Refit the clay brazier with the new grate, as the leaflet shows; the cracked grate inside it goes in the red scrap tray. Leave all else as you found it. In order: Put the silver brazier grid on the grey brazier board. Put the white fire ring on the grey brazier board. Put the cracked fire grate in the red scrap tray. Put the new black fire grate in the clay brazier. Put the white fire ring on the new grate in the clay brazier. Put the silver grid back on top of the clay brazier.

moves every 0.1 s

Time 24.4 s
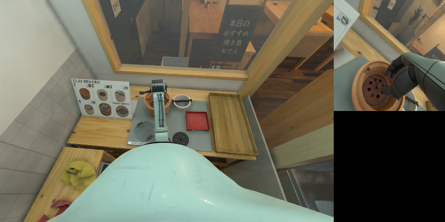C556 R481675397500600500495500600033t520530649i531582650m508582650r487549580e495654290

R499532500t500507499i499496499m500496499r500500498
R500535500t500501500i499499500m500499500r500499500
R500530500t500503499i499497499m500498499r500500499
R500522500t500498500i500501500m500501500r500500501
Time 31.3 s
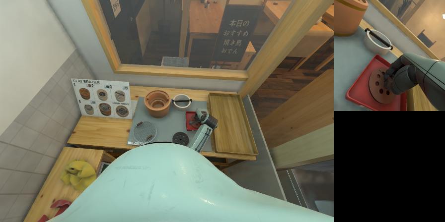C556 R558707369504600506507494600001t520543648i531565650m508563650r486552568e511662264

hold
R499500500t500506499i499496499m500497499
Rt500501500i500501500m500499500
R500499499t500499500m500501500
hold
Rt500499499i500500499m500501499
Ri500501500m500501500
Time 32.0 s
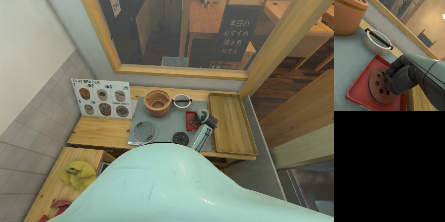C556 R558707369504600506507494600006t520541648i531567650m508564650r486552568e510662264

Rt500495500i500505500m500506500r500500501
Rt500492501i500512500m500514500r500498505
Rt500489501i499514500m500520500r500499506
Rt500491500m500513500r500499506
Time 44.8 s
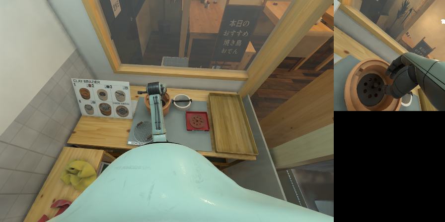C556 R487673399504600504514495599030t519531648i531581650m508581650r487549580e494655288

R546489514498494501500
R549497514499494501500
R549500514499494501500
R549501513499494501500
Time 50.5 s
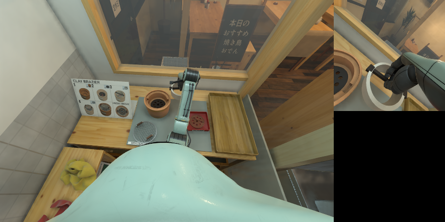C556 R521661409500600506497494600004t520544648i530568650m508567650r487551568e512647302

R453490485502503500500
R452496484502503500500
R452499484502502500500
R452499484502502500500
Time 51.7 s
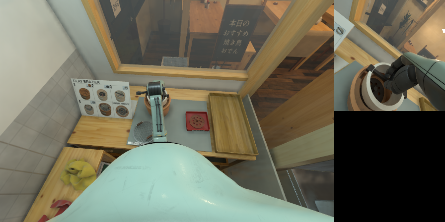C556 R481666395500599511504489599004t520544648i530568650m508567650r487552567e494656285

hold
hold
hold
R500499500502498500500
R499501500504496500500t501525490m500488494
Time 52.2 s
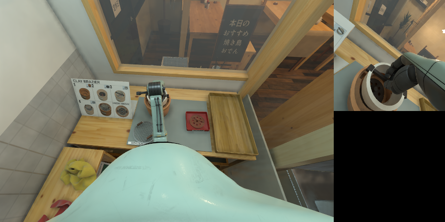C556 R481666396500599513503487599004t520544648i530568650m508567650r487552567e494656285

R499504500
R499505499
R499503497
R500501496
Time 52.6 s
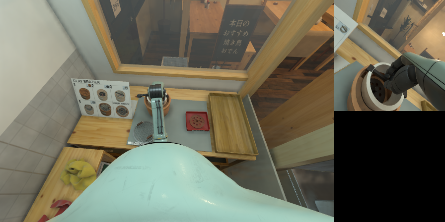C556 R481668395500599515500485599004t520544648i530568650m509567650r487552567e495657282

R500501498499500500500
R500503500498500501500
R500504502495500501500
R500504503494500500500
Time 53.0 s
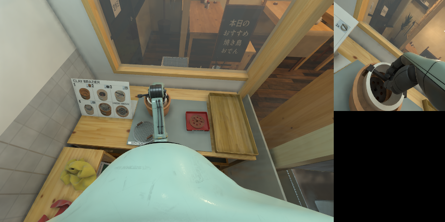C556 R481670396499599511501489599004t520544648i530568650m509567650r487552567e495657284

R500503504494500500500
R500502504494500500500
hold
hold
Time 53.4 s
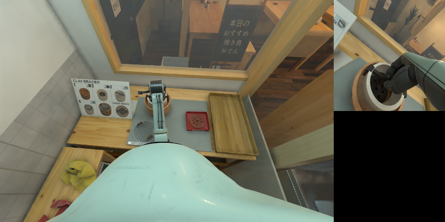C556 R481672397499600503500497600004t520544648i530568650m509567650r487552567e494655289

hold
hold
hold
R501505500500501500500
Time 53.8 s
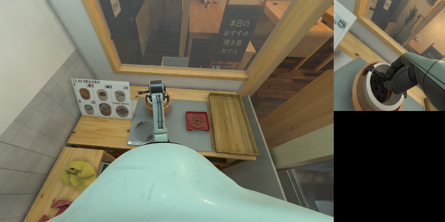C556 R481672397499600503500497600004t520544648i530568650m509567650r487552567e494655289

R501512500
R500516500500501500500
R500516500
R500515499
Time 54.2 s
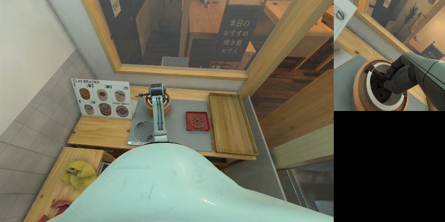C556 R481679397499600503502497600004t520544648i530568650m509567650r487552567e494656286

R500512499
R500509500
R500505500
R500502499
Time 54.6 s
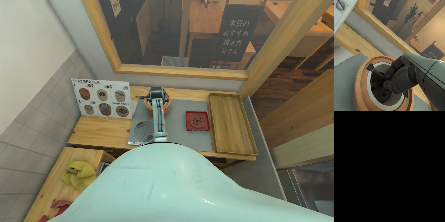C556 R481684397499600503502497600004t520544648i530568650m509567650r487552567e495657285

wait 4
R500499500t501512496i499494498m499493497
Rt500501500i500499500m500499500
Rt500499500i500501500m500501500
R500499499
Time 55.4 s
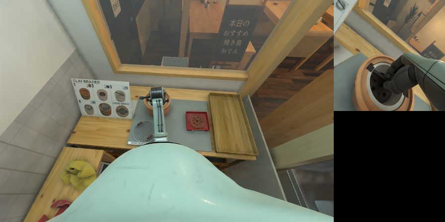C556 R481684397499600503502497600008t520542649i530569650m509568651r487552567e495657285

Rt500500499i500501499m500501499
Ri500501500
Rt500496500i500505500m500505500r500500501
Rt500491500i500508500m500511499r500498505
Rt500490500i500510500m499512500r500499506
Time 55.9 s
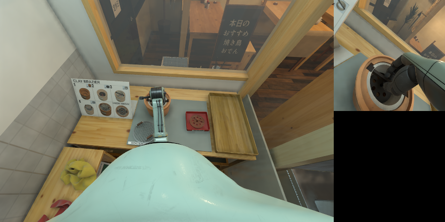C556 R481684397499600503502497600017t520538648i530574650m509574650r487551569e495657285

Rt500494500m499507500r500499506
Rr500499506
Ri501501500r500499505
Rr500499504
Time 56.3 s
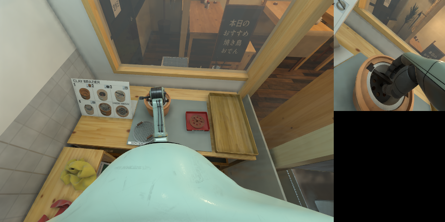C556 R481684397499600503502497600030t520532648i530581650m508581650r487549577e495657284

hold
R500493499
R500480499
R498468495r500500501
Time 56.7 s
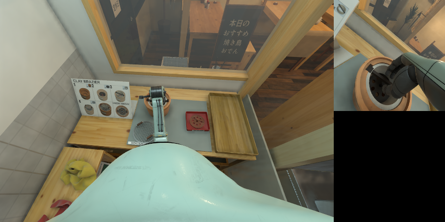C556 R481680397499600504502496600030t520532648i531581650m508581650r487549579e494656285

R494462487499498499500
R487469474499494499500
R481484461499488500500
R478496453499485500500
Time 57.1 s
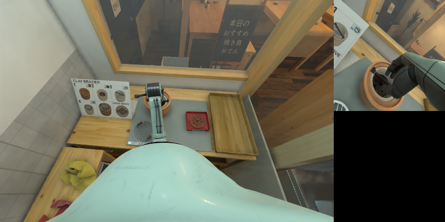C556 R476667386500600503492497600030t520532648i531581650m508581650r487549580e494657282

R477500450499484500500
R477502450498483500500
R476505451498483500500
R478514454498483500500
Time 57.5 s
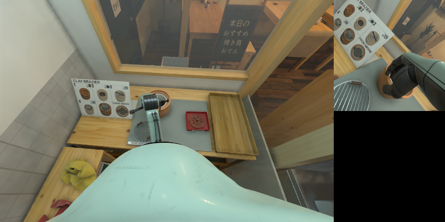C556 R466668364500600503468497595030t520532648i531581650m508581650r487549580e495662267

R481526459498483500500
R485538467498483500500
R488547476498483500500
R492546484498486500500
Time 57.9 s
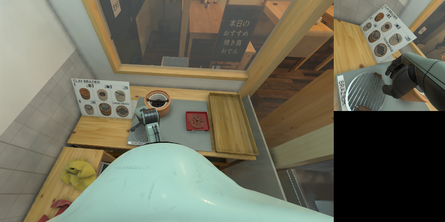C556 R459683350501600501445500584030t520532648i531581650m508581650r487549580e498664252

R495540490499491500500
R497530494500496501500
R499517497
R501507499
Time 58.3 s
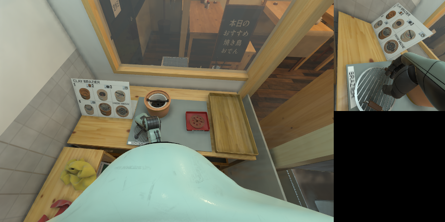C556 R458697346500600500438500579030t520532648i531581650m508581650r487549580e499664245

R501503500500500500500
R500501500
hold
hold
Rt500497501i500504500
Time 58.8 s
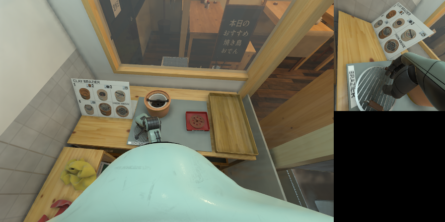C556 R458697346500600500438500579030t520532648i531581650m508581650r487549580e499664245

Rt499480503i500523500m500513501r500500506
Rt498456498i499545494m499539497r498511532
Rt499440484i498559481m498560485r496556554
Rt499449479i496548478m497552481r497597536
